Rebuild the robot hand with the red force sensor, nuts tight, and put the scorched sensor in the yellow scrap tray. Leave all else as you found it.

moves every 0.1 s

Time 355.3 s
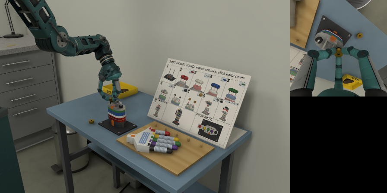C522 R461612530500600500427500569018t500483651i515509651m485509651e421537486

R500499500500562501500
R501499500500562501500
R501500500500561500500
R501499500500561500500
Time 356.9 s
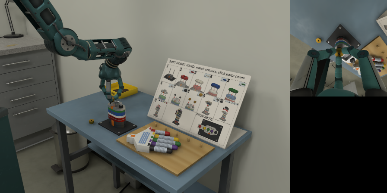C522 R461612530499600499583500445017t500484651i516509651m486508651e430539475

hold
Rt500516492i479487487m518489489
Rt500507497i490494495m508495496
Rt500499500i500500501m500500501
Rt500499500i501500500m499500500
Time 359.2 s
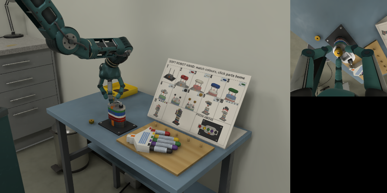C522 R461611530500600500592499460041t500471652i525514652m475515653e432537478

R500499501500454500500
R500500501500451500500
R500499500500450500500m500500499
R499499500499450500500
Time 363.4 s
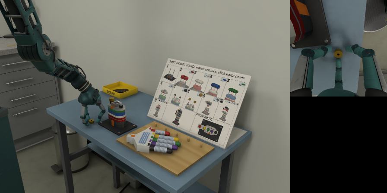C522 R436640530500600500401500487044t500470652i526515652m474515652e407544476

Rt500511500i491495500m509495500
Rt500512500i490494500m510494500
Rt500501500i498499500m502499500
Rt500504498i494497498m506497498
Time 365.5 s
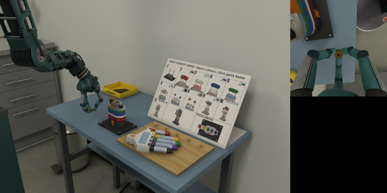C522 R436623530500600500401500487017t500484651i514508650m484509651e406547467

R503448499500499500500
R512454496500496500500
R526463491499491500500
R539476487499486500500
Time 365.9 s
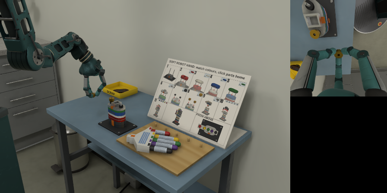C522 R443605528500600500402500479017t500484651i514508650m484509651e406548462

R548489485500483500500
R550497484500482500500
R550499483500482500500
R545500485500484499500
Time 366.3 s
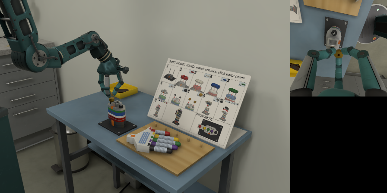C522 R463604522499600500411499455017t500484651i514508650m484509651e410548460

R537502488500487499500
R525506491500491499500
R513508495i478489486m524486483
R504508498500498499500i478489486
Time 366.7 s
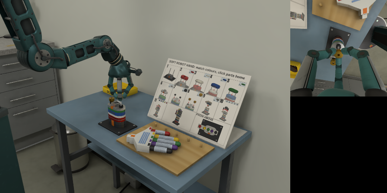C522 R473606519499600500416500446017t500483651i514508650m484509651e413547460

R501504500i478489486
Ri478489487m524486484
Ri478489487
Ri478489487
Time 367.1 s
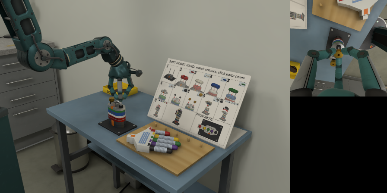C522 R473607519500600500416500445017t500483651i514508651m484509651e414547460

Ri478489487
Ri478489486
R499500500i478489486
Ri478489486
Ri478490486
Ri478490486
R501503500i478490486
R501507500i478490487
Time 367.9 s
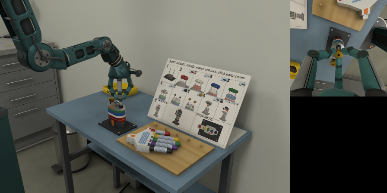C522 R473607519500600500416500445017t500483651i514508650m484509651e413547460

R500508500i478490487
R500508500i478490487
R500508500i478490486
R500508500i478490486
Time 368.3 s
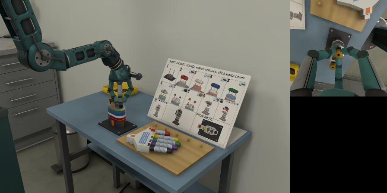C522 R473611519500600500416500445017t500483651i514508650m484509651e414547460

R500505500i478490487
Ri478490487
Ri478490487
Ri478490487
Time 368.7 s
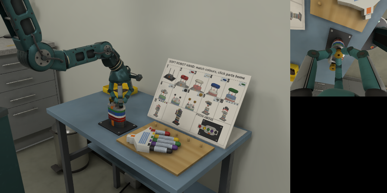C522 R473612519500600500416500445017t500484651i514508650m484509651e414547461

R499503500500504500500i478490487
R499503500500520501500i478490487
R499503500499537501500i478490487
R499503500499549500500i478490487
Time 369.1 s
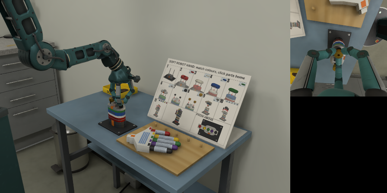C522 R473612519500600501408500461017t500484651i514508650m484509651e414547463

R499503500499556500500i478490487
R498503500500559500500i478490487
R499503500500559500500i478491487
R499503500499559500500i478491487
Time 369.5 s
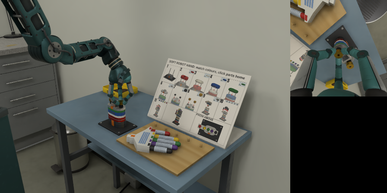C522 R473612518500600501411499546017t500484651i514508650m484509651e420543473

R499503501499559501500i478491487
R499503501499560501500i478491487
R499502501499560501500i478491487
R499502501499559501500i478491487
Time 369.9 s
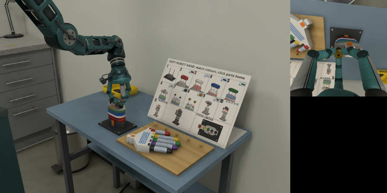C522 R472612519501600501475499597017t500483651i514508650m484509651e430535485

R499503501500559501500i478491487
R500503501500559501500i478491487
R500502501500559501500i478491487
R500502501500560501500i478491487
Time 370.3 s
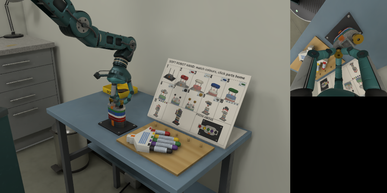C522 R472612519501600500546499589017t500483651i514508650m484509651e441526490

R500502501500560501500i478491487
R500502500501559501500i478491487
R500503500501559501500i478491487
R500503500501559501500t499516492i478492488
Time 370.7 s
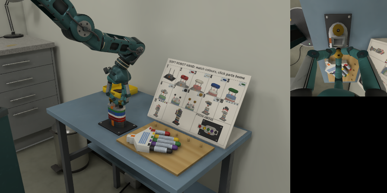C522 R472612519501600500599499515017t500484651i514508650m484509651e443530482

R500503500501559501500t499516492i478492487
R500503500501560500500t499516492i478492487
R500503500500560500500t499516492i478492487
R500503500501559500500t499516492i478492487
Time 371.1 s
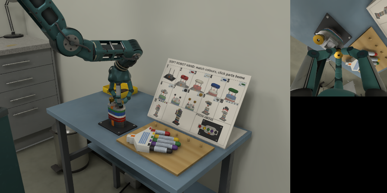C522 R473612519500600499577499436017t500484651i514508650m484509651e434539471

R500503499501559500500t499516491i478492487
R500503499501559500500t499516492i478492488
R500503499500559500500i478492487m525486483
R499503499500557500500t499516492i478492488m524486484
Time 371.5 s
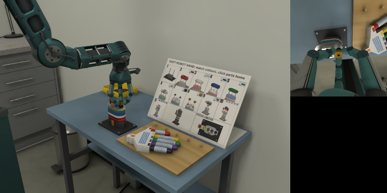C522 R473612519499600500515500401017t500484651i514508650m484509651e422545462

R499503499500553499500t499516492i478492488
R499503499500544499500t499511495i485495493m517490491
R499503500500526499500t500503499i496499498m504498498
Rt500499500i501500500m499500500
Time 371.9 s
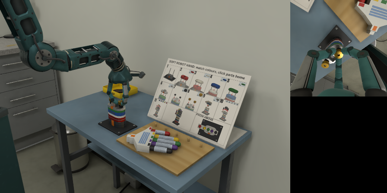C522 R473612519500600500447500415018t500483651i515508651m484509651e416547460

R499503500500502500500t500499500
Rt500498500i501501500m499501500
Rt500498500i501501500m498501500
Rt500492500i507504500m493504501
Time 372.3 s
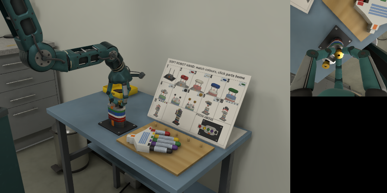C522 R473612519500600500446500416022t500481651i517510651m483510650e415547460

Rt500491501i509505501m490506502
Rm489507502
Rt500496501i504502501m488507503
R498501500500494500500m487507504
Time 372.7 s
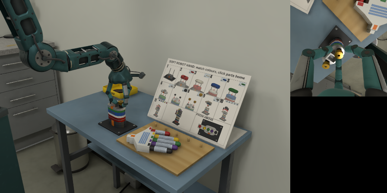C522 R473612519500600500446500416038t500472652i525514652m478513650e415547460

R498499499500476500500m489506504
R498498499499458500500
R499498499500447500500
R501498501500443500500m504498499
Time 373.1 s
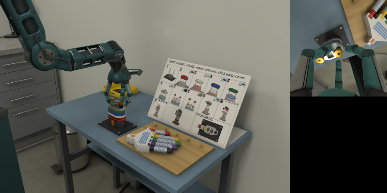C522 R472611519500600499493499400047t500471652i525515652m468519654e419546461

R501499501500442500500m507496498
R501499501500441501500
R500499500500441501500
R500499500500441501500
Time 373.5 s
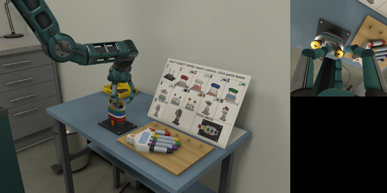C522 R472611519501600500562499421042t500471652i525515652m474515652e432541468

R500500500500441501500
R500499501499441501500
R500499501499442500500
R500499501499442500500
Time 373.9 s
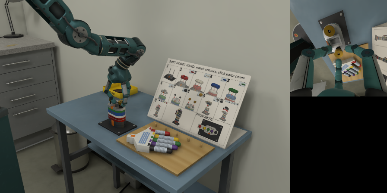C522 R473611519501600501600499504042t500471652i525515652m474515652e442531480

R499500500499442500500
R499499500499441500500
R500499500499441500500
R500499500499441500500
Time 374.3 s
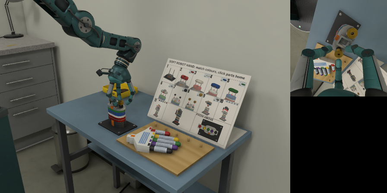C522 R472611519500600500572500570042t500471652i525515652m474515652e442526489

R500500501500442500500
R499500500500442500500
R499500500500442499500
R499500500500441499500
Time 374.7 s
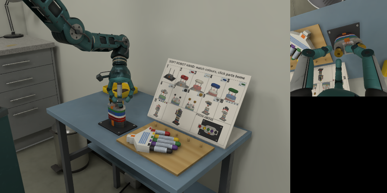C522 R473611519499600500486499599042t500471652i525515652m474515652e432533486

R499501500500441499500
R499501500500442499500
R500500500500442499500
R500500500501441500500
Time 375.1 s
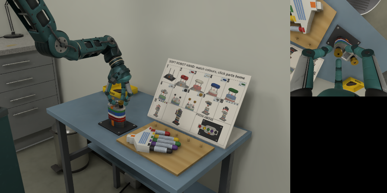C522 R472611519500600500417500556042t500471652i525515652m474515652e421542476

R500500499501441500500
R500501499501442500500
R500501500501445499500
R500501500501449499500
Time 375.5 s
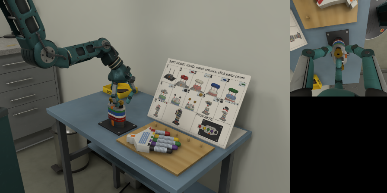C522 R472611519499600499403499477042t500471652i525515652m474515652e415546464

R500500500501462500500t500505500i496498500m504498500
R500500501501480500500t500511500i491495500m509495500
Rt500511500i490494500m509495500
Rt500505500i496498500m505497500
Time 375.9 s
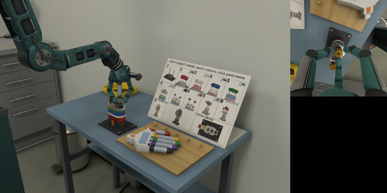C522 R472611519500600500417500445026t500480652i519511652m481511652e414547461

R500500499t500503500i496498500m504498500
R500500499t500504498i496498498m503498498
Rt500509496i489494495m510494495
Rt500513494i485492492m514492492
Rt500514493i484491490m515491491
Rt500515493i483490490m516491491
Ri482490490
Rt500515492i482490489m517490490
Rt500516492
Ri481489489
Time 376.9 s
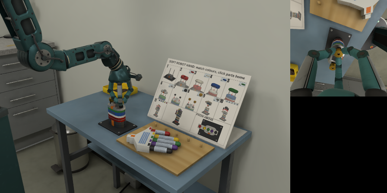C522 R472611519500600500417500445018t500483652i515509651m485509651e414547460

R500499500500503500500i481489488m518489489
R500499500500519500500t500517492i480488488
R500499500500537500500t500517491i480488487m519489488
R499500500500550500500t500518491i479488487m519488488
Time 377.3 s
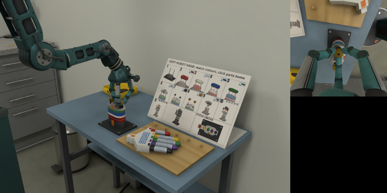C522 R472611519500600500405500468018t500483652i515509651m485509651e414547463

R499500500500556500500t500520489i477486485m522487486
R499499500500558500500i476486484
R499499500500559500500m522487486
R499500500500559500500
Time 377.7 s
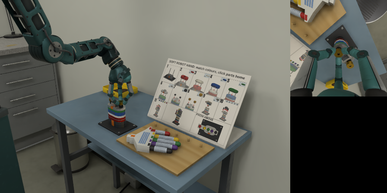C522 R473612519500600501412500547017t500483652i515509651m485509651e420543473

R499499500500558501500
R499499500500558501500
R499499500499559501500
R499499500499559501500
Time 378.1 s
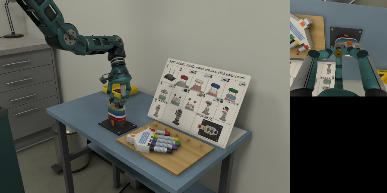C522 R473612519501600501476500597017t500483652i515508651m485509651e430534485

R499499500500558501500
R499499500500558500500
R499499500500558500500
R499499500500558501500
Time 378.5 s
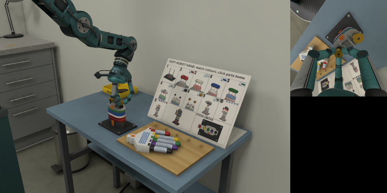C522 R473612519501600500556500583017t500483652i515509651m485509651e441526490

R500499500501558501500
R500499500501559500500
R499499500501559500500
R500499501501558500500
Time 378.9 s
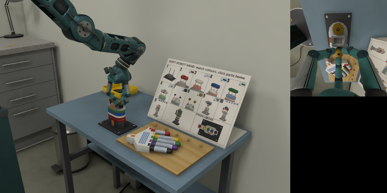C522 R473612519501600500597500524017t500483652i515509651m485509651e443530482

R500500501501558500500
R500499500500559500500
R500500500500559500500
R500500500500558500500
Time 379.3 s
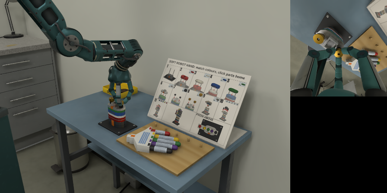C522 R472612519500600499577500436017t500483652i515509651m485509651e434539470

R500500500501559499500
R500500500501559499500
R500500500500559499500
R500500500500556500500i477486484m521486486
